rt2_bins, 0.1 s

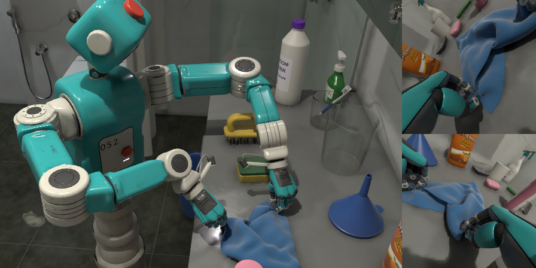R 385 70 30, 4 41 -91, 100 -9 0, 0, tips 3 32 78, 12 32 81, 4 30 42, -6 28 37, -14 28 34. L 420 201 8, -2 -7 -100, -96 30 0, 0, tips 11 -25 79, 11 -36 80, 5 -29 47, -6 -27 42, -14 -26 37. Camera 789 -336 654, -62 53 -58, 65 76 1

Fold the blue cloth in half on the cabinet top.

0 128 128 128 128 128 128 255 128 128 128 128 128 128 128 128 128 128 128 128 128 128 128 128 128 128 128 128 128 255 128 126 128 127 130 128 128 128 127 128 128 127 128 128 127
